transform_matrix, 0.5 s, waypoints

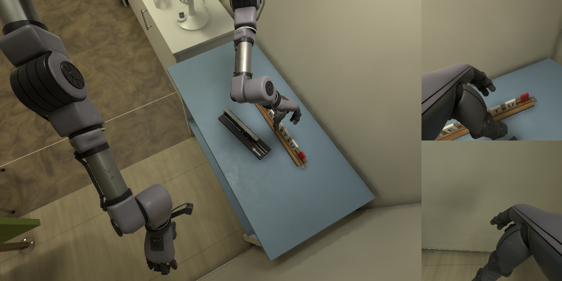R 618 76 210, 0 0 -100, 100 0 0, 96, tips 15 -12 123, 26 105 124, 5 106 125, -16 106 122, -40 102 103. L 216 476 210, 33 15 -93, 46 -89 2, 62, tips 15 -8 125, 24 -85 126, 5 -85 125, -11 -40 66, -27 -37 60. Base. Camera 571 204 939, -38 -1 -93, 1 100 -1
right matrix: 0.000 1.000 0.000 0.618 1.000 0.000 0.000 0.076 0.000 0.000 -1.000 0.210; gripper: 0.096; thumb: 0.015 -0.012 0.123; index: 0.026 0.105 0.124; middle: 0.005 0.106 0.125; ring: -0.016 0.106 0.122; little: -0.040 0.102 0.103
left matrix: 0.827 0.457 0.329 0.216 0.433 -0.889 0.147 0.476 0.359 0.021 -0.933 0.210; gripper: 0.062; thumb: 0.015 -0.008 0.125; index: 0.024 -0.085 0.126; middle: 0.005 -0.085 0.125; ring: -0.011 -0.040 0.066; little: -0.027 -0.037 0.060
base: 0.000 0.000 0.000

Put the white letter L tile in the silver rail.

right matrix: -0.001 1.000 0.000 0.618 1.000 0.001 0.000 0.075 0.000 0.000 -1.000 0.210
left matrix: 0.879 0.433 0.200 0.147 0.404 -0.899 0.170 0.506 0.253 -0.068 -0.965 0.099; gripper: 0.030; thumb: 0.015 -0.026 0.125; index: 0.022 -0.069 0.126; middle: 0.005 -0.070 0.125; little: -0.027 -0.038 0.060
